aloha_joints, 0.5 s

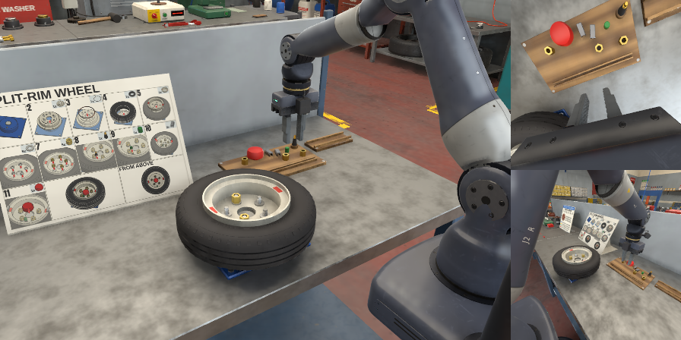R joints -1 44 71 0 66 6, 584 13 118, -1 0 -100, -9 -100 0, 29. Torso joints 530. Base. Camera -202 661 573, 73 -49 -48, -55 -83 2
[-0.022, 0.766, 1.231, 0.004, 1.149, 0.111, 0.27, 0.530, 0.000, 0.000, 0.000]

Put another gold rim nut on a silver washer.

[0.115, 0.947, 0.987, 0.005, 1.210, -0.339, 0.24, 0.530, 0.000, 0.000, 0.000]
